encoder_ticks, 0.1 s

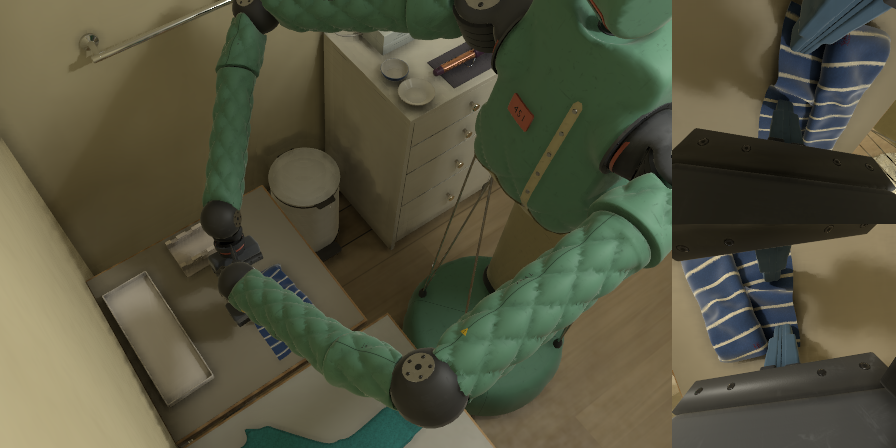R joints 64 55 -92 104 85 -51 -47, 700 -235 816, 3 41 -91, 100 1 3, 0. L joints 83 7 -116 83 96 -65 -16, 700 -153 814, -18 0 -98, -98 0 18, 0. Torso joints 794. Base. Camera 908 455 2224, -29 -44 -85, -84 55 0
2771,2676,997,3227,3016,1466,1518,0,2988,2129,730,2991,3142,1312,1866,0,794,0,0,2048

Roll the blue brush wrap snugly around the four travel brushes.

2769,2680,997,3225,3017,1465,1511,5,2987,2128,729,2989,3141,1312,1866,0,794,0,0,2048
